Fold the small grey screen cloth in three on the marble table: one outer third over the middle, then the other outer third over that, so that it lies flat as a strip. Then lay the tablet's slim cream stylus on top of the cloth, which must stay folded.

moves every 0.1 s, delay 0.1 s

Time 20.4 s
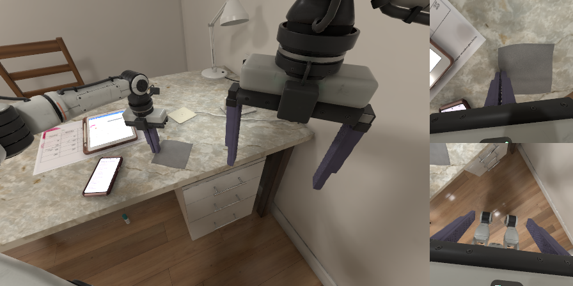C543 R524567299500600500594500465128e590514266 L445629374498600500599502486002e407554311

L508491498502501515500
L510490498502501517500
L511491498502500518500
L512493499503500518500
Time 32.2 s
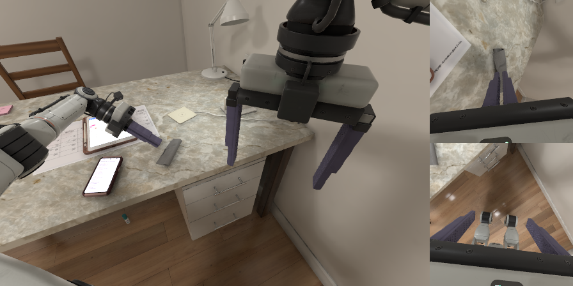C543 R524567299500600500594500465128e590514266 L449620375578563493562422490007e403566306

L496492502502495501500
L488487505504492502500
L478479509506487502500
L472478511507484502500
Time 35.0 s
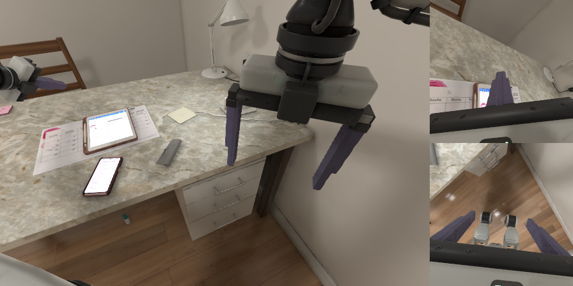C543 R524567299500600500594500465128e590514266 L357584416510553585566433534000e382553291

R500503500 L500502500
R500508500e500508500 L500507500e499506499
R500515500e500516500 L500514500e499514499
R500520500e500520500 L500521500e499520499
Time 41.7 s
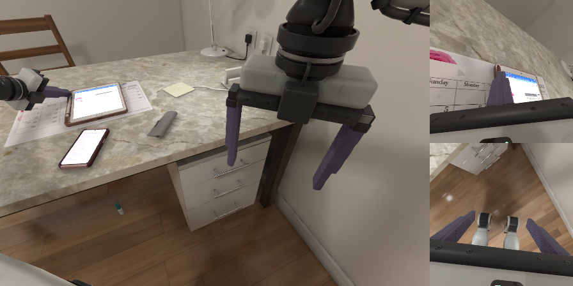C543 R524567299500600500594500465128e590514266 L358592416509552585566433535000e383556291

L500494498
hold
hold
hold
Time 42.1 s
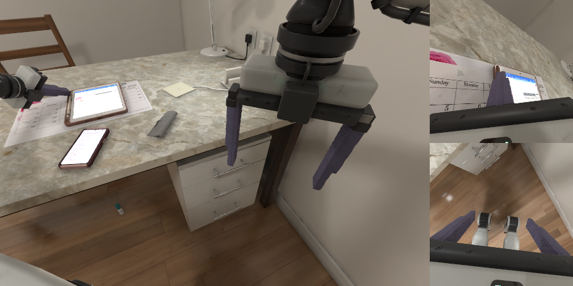C543 R524567299500600500594500465128e590514266 L358591416509553585566433535000e382555290

L501501500
L501503500
L500504500
L500505500
L500505500
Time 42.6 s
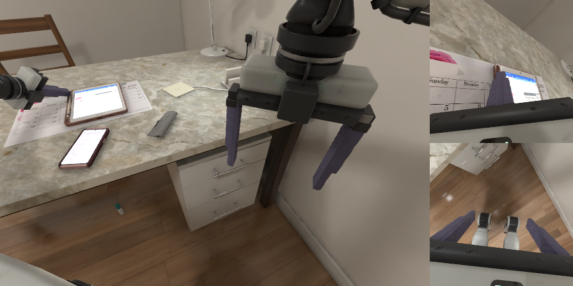C543 R524567299500600500594500465128e590514266 L358592416509552585566433535000e382556290

L500504500
hold
hold
L500506500
L500507500
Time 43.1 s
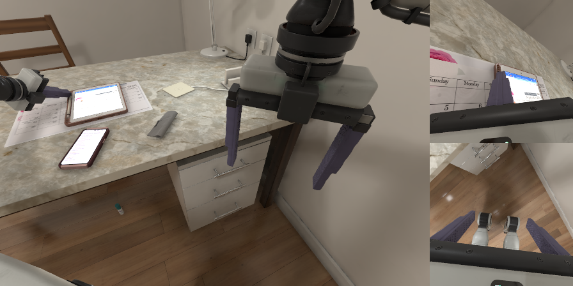C543 R524567299500600500594500465128e590514266 L358592416509552585566433534000e382556290

hold
hold
L500501500
L500495500
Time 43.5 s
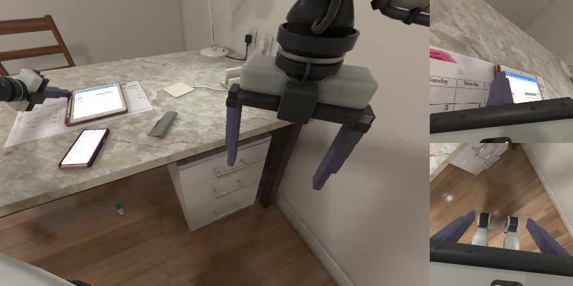C543 R524567299500600500594500465128e590514266 L358592416509552585566433534000e382556290

L500494502
L500496503
L501501503
L500503501
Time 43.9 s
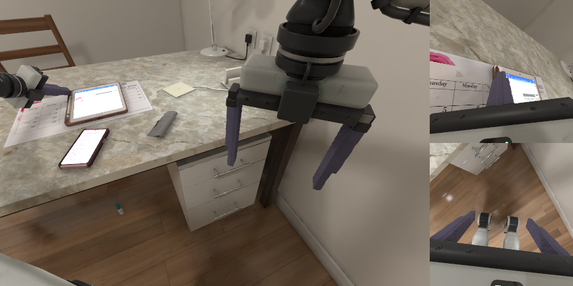C543 R524567299500600500594500465128e590514266 L358591417509553585566433535000e383556291

L500503500
L500504500
L500504500
L500504500
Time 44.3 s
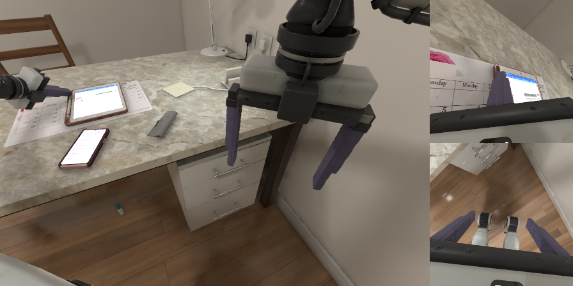C543 R524567299500600500594500465128e590514266 L358592417509552585566433534000e383556292

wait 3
L501504500
L501505500
hold
hold
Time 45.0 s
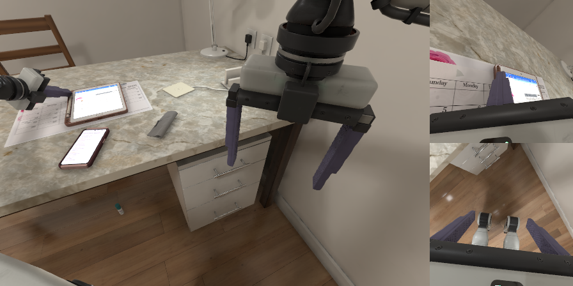C543 R524567299500600500594500465128e590514266 L358592417509552585566433534000e383557292

hold
L501505500
hold
hold
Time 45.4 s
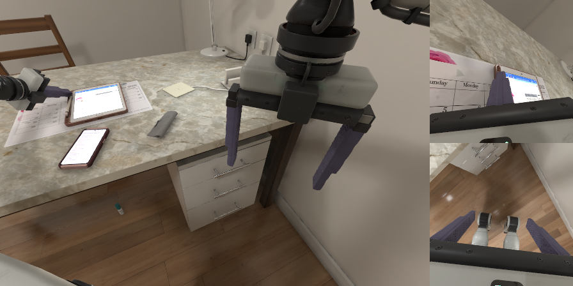C543 R524567299500600500594500465128e590514266 L358593417509552585566433534000e383557292

L501504498
L502504496
L503504494
L504503493
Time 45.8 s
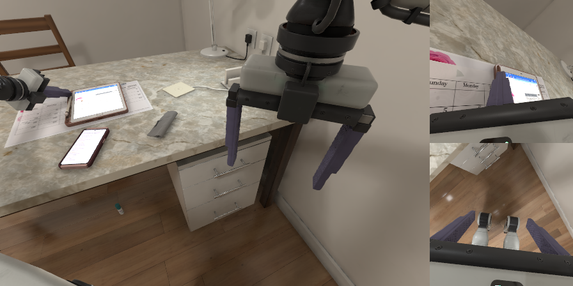C543 R524567299500600500594500465128e590514266 L358593416509552585566433534000e381557289

L505503492
L505503492
L504504495
hold
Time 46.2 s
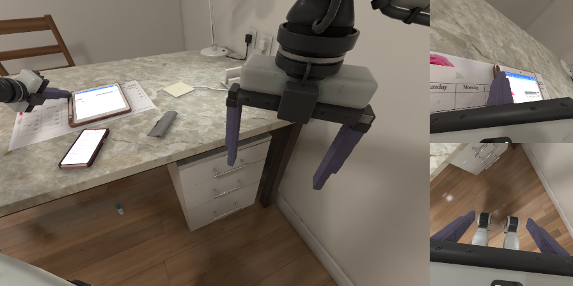C543 R524567299500600500594500465128e590514266 L359592414508552585566433534000e378555285

hold
L501499500
L500494500499500500500
L499491501499496500500
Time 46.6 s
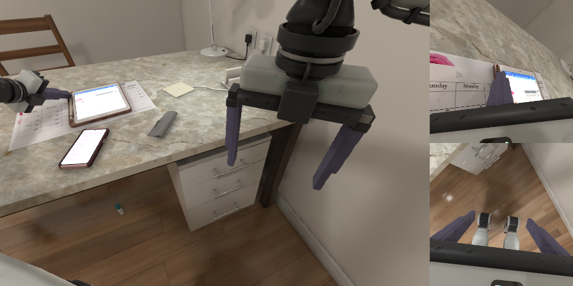C543 R524567299500600500594500465128e590514266 L360592413509552585566433535000e378555285

L498490502500493500500
L499494502
hold
L500500500
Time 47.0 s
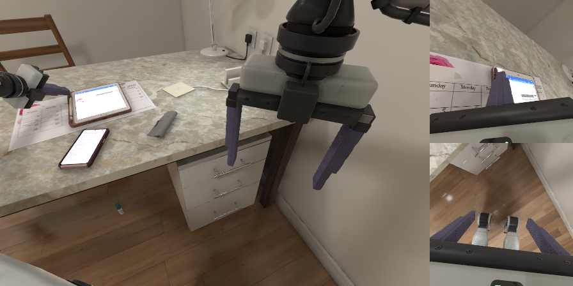C543 R524567299500600500594500465128e590514266 L359589414503552585563433539000e377553284

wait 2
L500504501
L500508502500501500500
L500509501
L500506500
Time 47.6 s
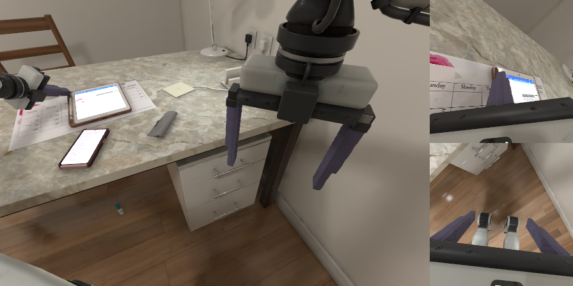C543 R524567299500600500594500465128e590514266 L359591414504552585564433538000e378554285

L500504500
L500503500
L500502500
hold
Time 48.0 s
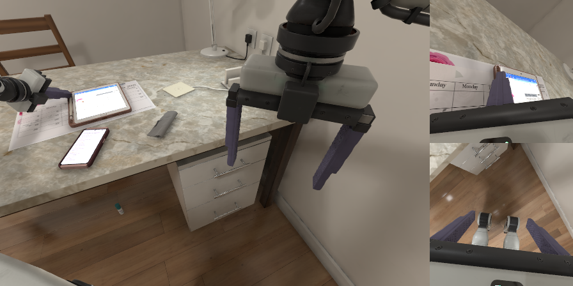C543 R524567299500600500594500465128e590514266 L359593414504552585564433538000e378555285

hold
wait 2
L500502500
L500503500
hold
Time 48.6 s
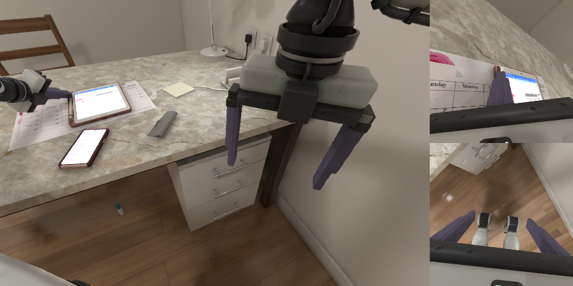C543 R524567299500600500594500465128e590514266 L359593414504552585564433538000e378555285

hold
hold
hold
L500498500
L500495500
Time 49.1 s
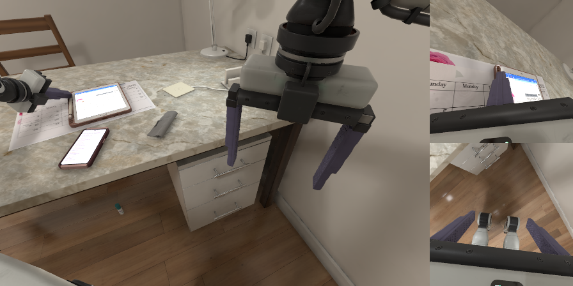C543 R524567299500600500594500465128e590514266 L359593414504552585564433538000e378555285

L501494501
L502496502
hold
L500501500
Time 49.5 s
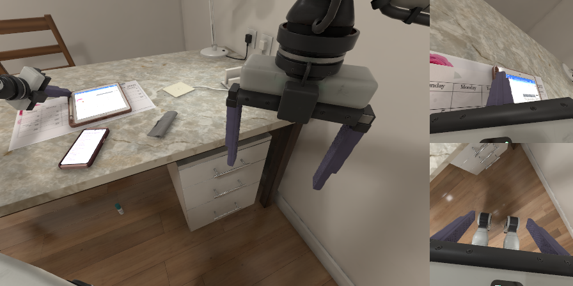C543 R524567299500600500594500465128e590514266 L360591415504552585564433538000e378554285

hold
hold
L500501500
L500503500
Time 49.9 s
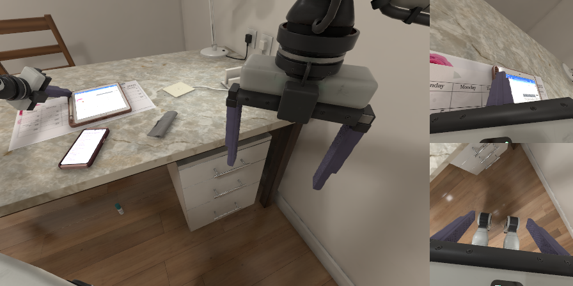C543 R524567299500600500594500465128e590514266 L360591415504552585564433538000e378554285

L500504500
L500504500
L500503500
hold
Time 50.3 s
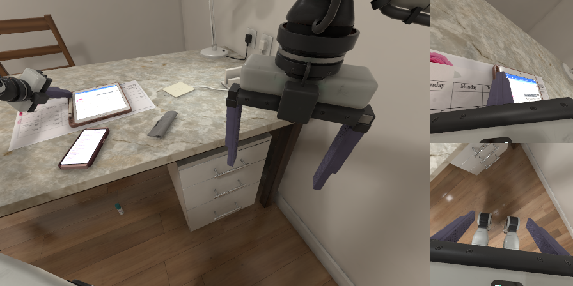C543 R524567299500600500594500465128e590514266 L360593415504552585564433538000e378555285

hold
L501501499
L501501497
L502501495
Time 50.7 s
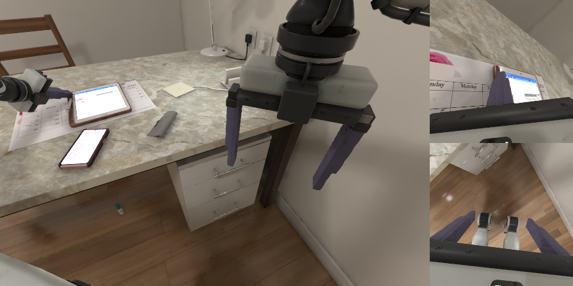C543 R524567299500600500594500465128e590514266 L360593414504552585564433538000e378555284

L503501494
L504500494
L504501494
L503501497
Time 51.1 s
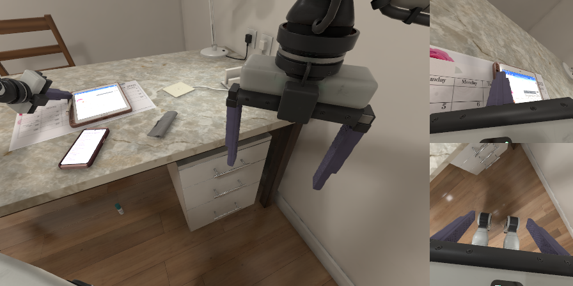C543 R524567299500600500594500465128e590514266 L361593412504552585564433538000e375552281

hold
hold
L501500499
L501499499
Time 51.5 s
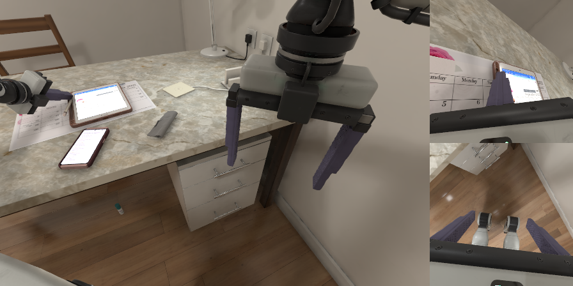C543 R524567299500600500594500465128e590514266 L362593411504552585564433538000e375551281

hold
L500498500
L500498500
L500497500
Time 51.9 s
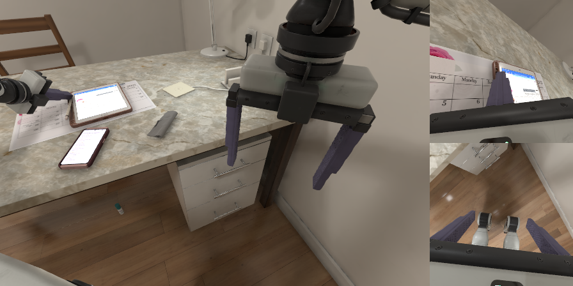C543 R524567299500600500594500465128e590514266 L362592411504552585564433538000e375551280

L500496500
L500494500
L501491499
L502488496499501500500
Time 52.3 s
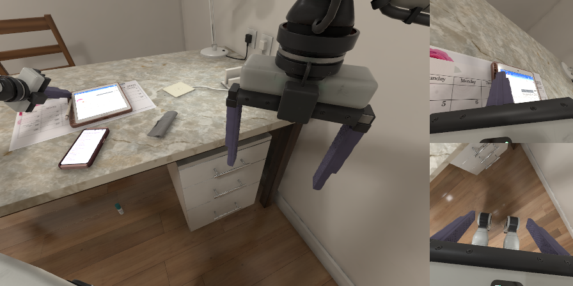C543 R524567299500600500594500465128e590514266 L362589411504552585564433538000e374550280

L506488487494503504500
L511490478489504509522
L512495476486504510500
L510499479484504509500
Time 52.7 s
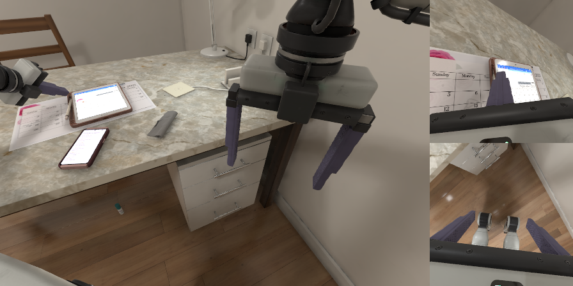C543 R524567299500600500594500465128e590514266 L366585403502564577572446543000e372544277

L508501483484504509500
L507502486484504509500
L507502487483503509500
L507503487483503508500e516507524
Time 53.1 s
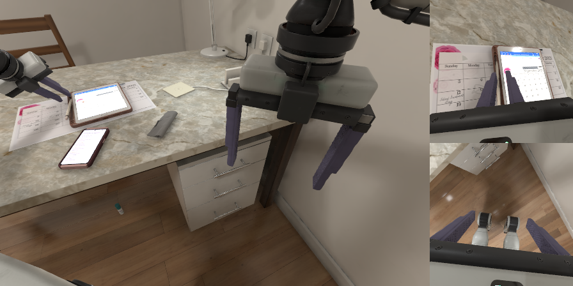C543 R524567299500600500594500465128e590514266 L369586396495581559581468550022e376548283

L508503487484503508500
L507503487484503509500
L508504487483503509500
L507503488484503508500
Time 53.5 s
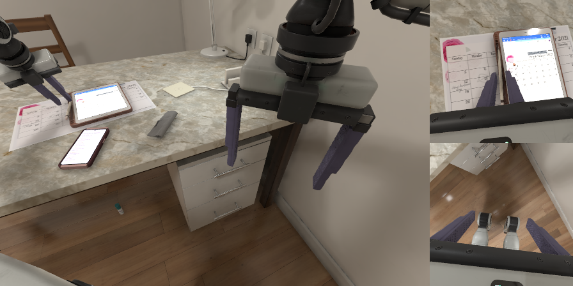C543 R524567299500600500594500465128e590514266 L372587390487592537586492551022e384549294

L504501492491502505500
hold
hold
L501501501499500500500
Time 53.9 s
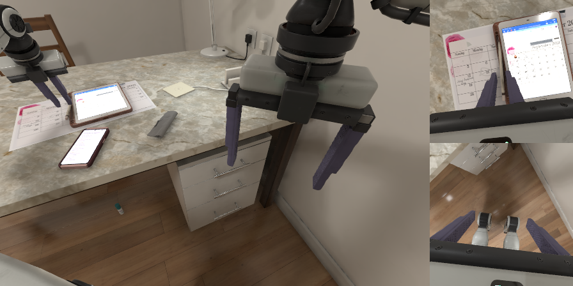C543 R524567299500600500594500466128e590514266 L373587388483594530587500550022e386549297

hold
L500500500
hold
hold
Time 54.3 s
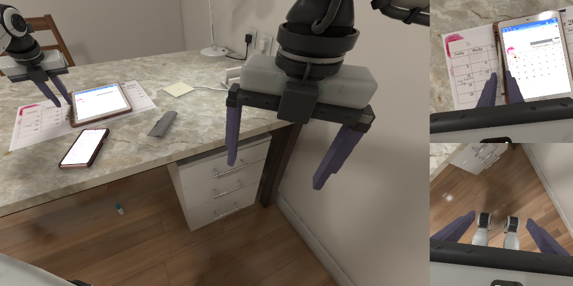C543 R524567299500600500594500465128e590514266 L373587388483594529587500550022e387548297

L499508501500502500500
L498516502499503499500
L497515502498503499500
L499510502
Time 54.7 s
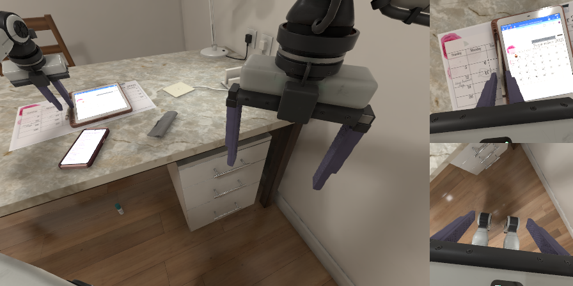C543 R524567299500600500594500465128e590514266 L372592389485595528588500547022e387550298

L500504500500501500500
hold
L499500500
L500500500500500500493
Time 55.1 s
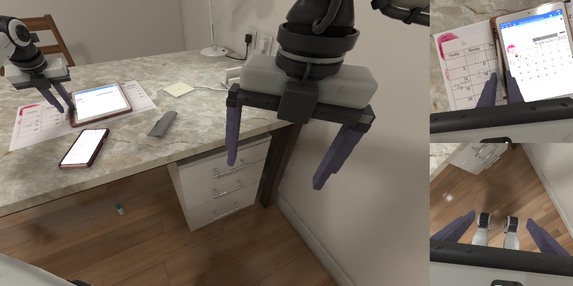C543 R524567299500600500594500465128e590514266 L372593389485595528589500546022e387550297

L500500500
hold
hold
hold
L500500500500500500494
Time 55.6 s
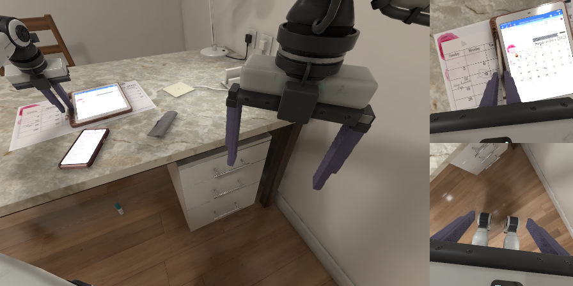C543 R524567299500600500594500465128e590514266 L372593389485595528589500546015e387550297

hold
L500500500500500500497
hold
hold
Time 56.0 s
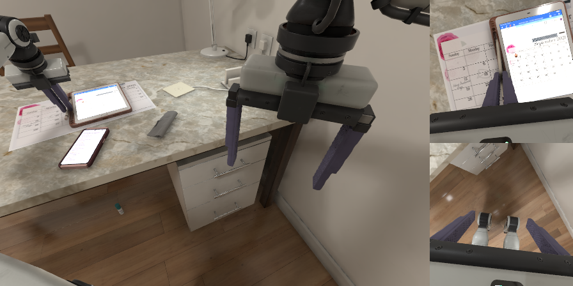C543 R524567299500600500594500465128e590514266 L372593389485595529589500546008e387550297

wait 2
L500484500
L503469499
L516467496500504500500
L531475494501508500500
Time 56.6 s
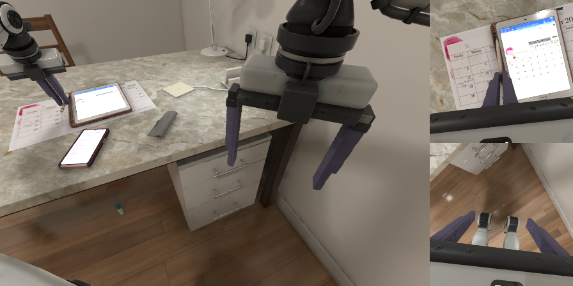C543 R524567299500600500594500465128e590514266 L375583388486595529590500544008e388547299

L541486491501510500500
L546496489501512500500e491502491
L548501489501513500500
L549501489501513500500
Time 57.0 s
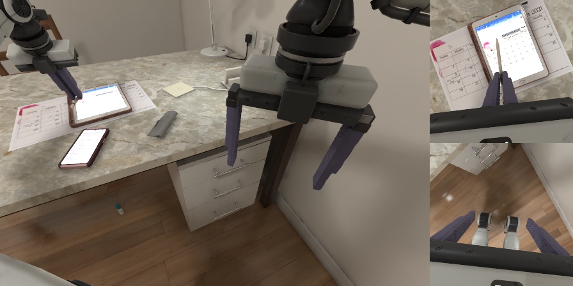C543 R524567299500600500594500465128e590514266 L395579384491594533596500527008e385548295

L550501489501513499500
L550501489501513499500
L549501489501512499500
L549501489500512500500
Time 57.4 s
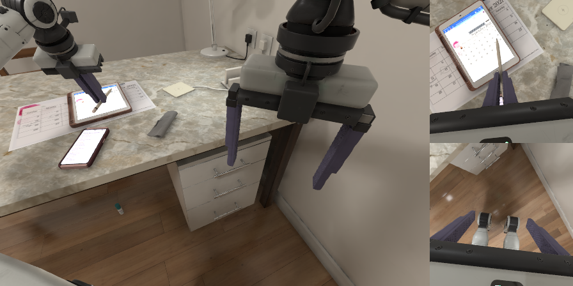C543 R524567299500600500594500465128e590514266 L416580379497593537600500509008e385550296

L549501489500513500500
L550501489501513499500
L549501489501513499500
L548503489501512500500
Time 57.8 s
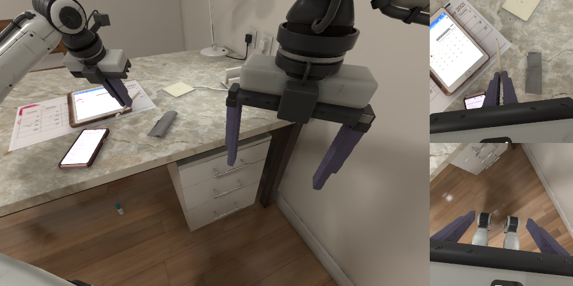C543 R524567299500600500594500465128e590514266 L438580374504592538599500489008e390553300

L547509489501509500500e514505511
L543514490500506500500
L534515492500503499500
L523515495
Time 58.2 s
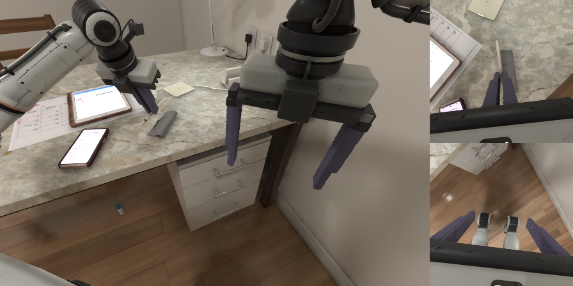C543 R524566299500600500594500465128e590514266 L456585370508592538598500480008e397556304

L512509498
L504503499
hold
hold
L497508500500502500500
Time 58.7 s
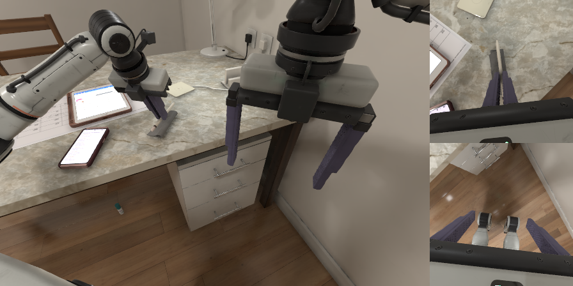C543 R524566299500600500594500465128e590514266 L459587370508592538598500480008e398557305

L495516501
L495515501500502500500
L497511500
L498507500500501500500
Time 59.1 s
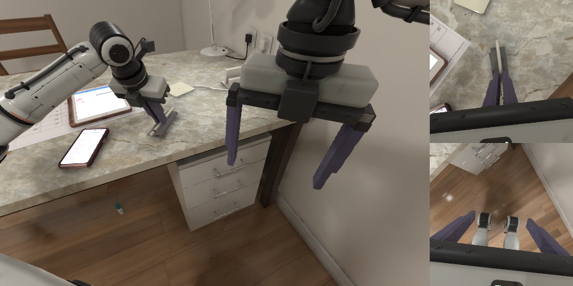C543 R524566299500600500594500465128e590514266 L458593370509592538597500477008e395559302

L498505500500501500506
hold
hold
hold
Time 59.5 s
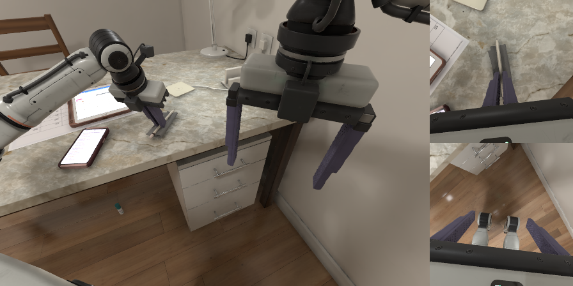C543 R524566299500600500594500465128e590514266 L457594370510592538597500476008e394559302

hold
hold
hold
hold
L500486500
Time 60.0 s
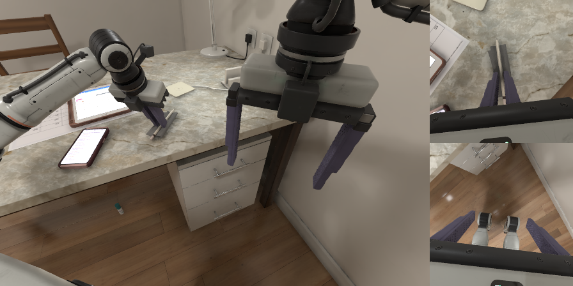C543 R524566299500600500594500465128e590514266 L457594370510592538597500476014e395559302

L500471499500499500526
L500461497
L499458495
L499460495e506481508
